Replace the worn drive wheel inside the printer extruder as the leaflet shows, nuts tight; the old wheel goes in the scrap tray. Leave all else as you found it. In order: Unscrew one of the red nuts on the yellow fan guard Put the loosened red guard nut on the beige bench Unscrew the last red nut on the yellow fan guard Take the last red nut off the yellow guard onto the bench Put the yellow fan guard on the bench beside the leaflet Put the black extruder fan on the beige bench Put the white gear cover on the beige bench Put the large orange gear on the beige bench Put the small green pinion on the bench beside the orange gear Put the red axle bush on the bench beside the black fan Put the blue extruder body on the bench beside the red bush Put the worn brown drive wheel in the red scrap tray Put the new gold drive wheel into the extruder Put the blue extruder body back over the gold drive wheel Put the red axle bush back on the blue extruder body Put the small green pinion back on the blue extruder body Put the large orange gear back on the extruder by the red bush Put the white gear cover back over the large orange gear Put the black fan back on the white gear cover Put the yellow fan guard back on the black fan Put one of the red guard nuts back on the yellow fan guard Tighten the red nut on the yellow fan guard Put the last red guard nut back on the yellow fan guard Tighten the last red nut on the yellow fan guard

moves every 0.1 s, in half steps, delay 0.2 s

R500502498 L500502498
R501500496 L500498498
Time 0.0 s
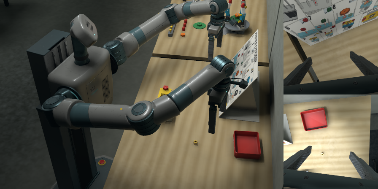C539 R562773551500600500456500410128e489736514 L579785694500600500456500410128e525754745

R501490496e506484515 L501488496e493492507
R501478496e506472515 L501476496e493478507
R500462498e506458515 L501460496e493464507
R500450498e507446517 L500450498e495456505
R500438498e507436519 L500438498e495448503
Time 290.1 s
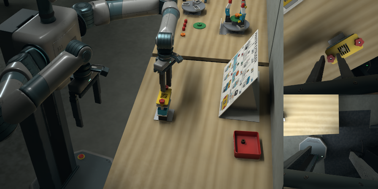C539 R439739529500600500461500408128e380696471 L513795635501600500452501412039e519724717

L502502498500360500500
L500502498500360500500
L501500496500360500500
L501502496500388500500
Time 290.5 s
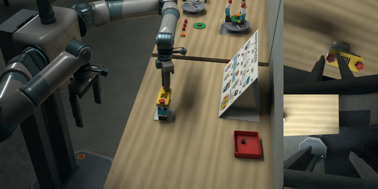C539 R439739529500600500461500408128e380697471 L513795634500600500522500402039e519725716

L502504498500432500500
hold
hold
L501502496
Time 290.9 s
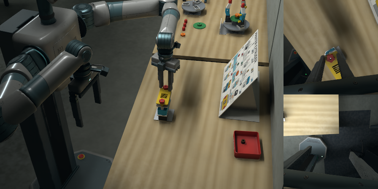C539 R439739529500600500461500408128e380697471 L513795634500600500584500446039e519727716

Le496494511
hold
hold
hold
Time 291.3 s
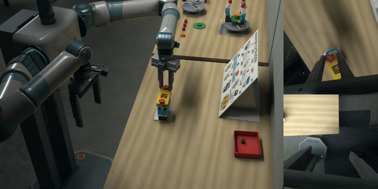C539 R439739529500600500461500408128e380697471 L513795635500600500586500449039e519727717

hold
L502500498500500500475
hold
hold
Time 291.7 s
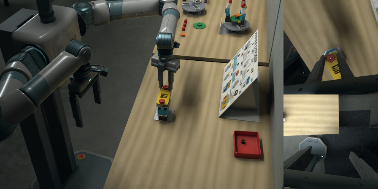C539 R438739529500600500461500408128e380696471 L513795634500600500586500449039e518726716

hold
hold
L503502497500528500500
L503502497500574500500
L503502497500614500500
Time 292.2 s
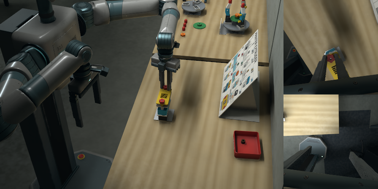C539 R438739529500600500461500408128e380696471 L513795635500600500586500448025e518726717

L503502497500634500500e496490518
L503500497500640500500
L503500497500640500500
L503500497500640500500
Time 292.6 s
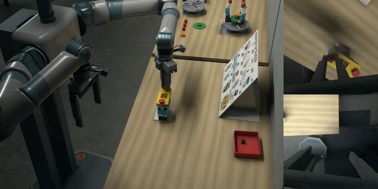C539 R438739529500600500461500408128e380696471 L513795635500600500539500408025e518726717

L503500497500640500500
L503500497500642500500e495494513
L503500497500642500500
L503500497500642500500
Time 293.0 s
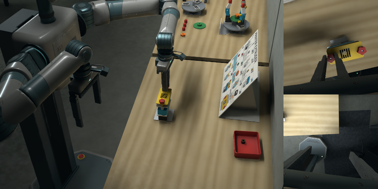C539 R439739529500600500461500408128e380696471 L513795635500600500459500409025e519725717

L503500497500642500500
L503500497500640500500e497492514
L503500497500640500500
L503500497500640500500
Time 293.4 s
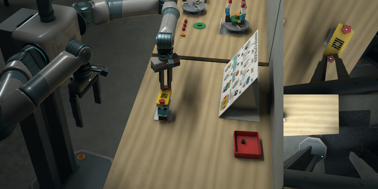C539 R438739529500600500461500408128e380696471 L513795635500600500405500470025e518724717

L503500497500640500500e496492511
L503500497500640500500
L503500497500640500500
L503500497500642500500
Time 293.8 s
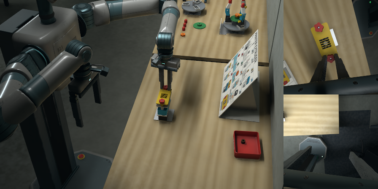C539 R439739529500600500461500408128e380697471 L513795635500600500413500549025e519724717

L503500497500642500500e496494511
L503500497500640500500
L503500497500640500500
L503500497500640500500
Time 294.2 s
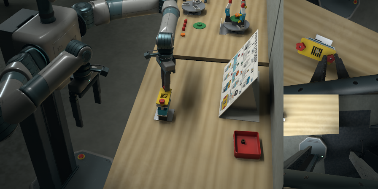C539 R438739529500600500461500408128e380696471 L513795635500600500478500598025e519723717

L503500497500640498500e497490514
L503500497500640498500
L503500497500640498500
L503500497500642498500
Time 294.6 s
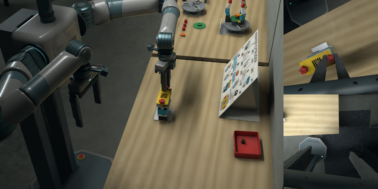C539 R438739529500600500461500408128e380696471 L513795635500600500557500582025e519722717

L503500497500624500500
L503500497500582498500
hold
hold
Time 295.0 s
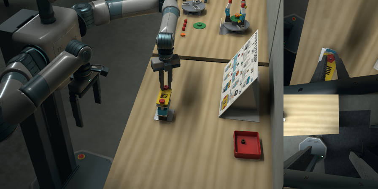C539 R439739529500600500461500408128e380697471 L513795635500600500598500519025e519722716

hold
hold
L503500497500500500515
L503500497500500500514
hold
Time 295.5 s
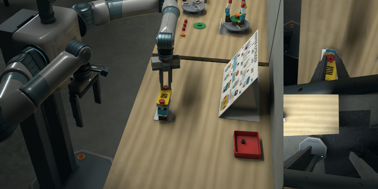C539 R439739529500600500461500408128e380697471 L513795635500600500600500509025e519722716

L500502498
L500502498500482498500
L500502498500440498500e497494514
L500502498500398500500
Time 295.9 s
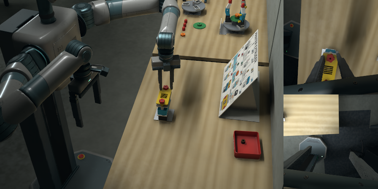C539 R439739529500600500461500408128e380697471 L513795634500600500600500509039e519722716

L501502496500372500500
L500502498500362500500
L500502498500360500500e496502511
L500502498500360500500
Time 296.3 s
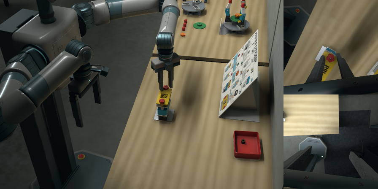C539 R438739529500600500461500408128e380697471 L513795634500600500584500554039e519721717

L501502496500360500500
L501502496500360500500
L503502497500360500500e496504511
L502502498500360500500
